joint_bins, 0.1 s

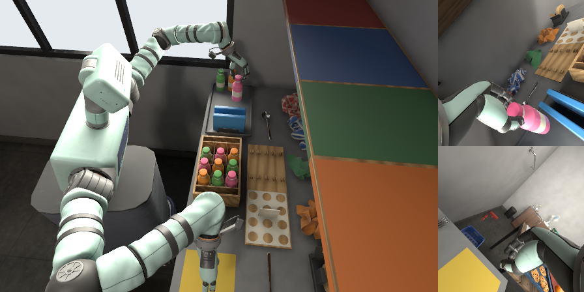R joints 153 94 -137 120 -151 138 -93, 441 -443 942, -2 -13 -99, -14 -98 14, 11, tips 13 27 105, 18 51 105, 3 52 105. L joints 100 89 -59 97 121 -83 38, 593 312 1023, 0 0 -100, -93 36 0, 21, tips 13 -22 105, 18 -56 106, 3 -55 105. Torso joints 124. Base. Camera 449 -569 1645, 5 63 -77, 100 -6 1

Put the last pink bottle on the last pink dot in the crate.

128 128 128 128 128 128 128 34 128 128 128 128 128 128 128 128 128 130 124 130 137 128 129 130 20 128 128 128 128 128 128 128 128 128 128 128 128 128
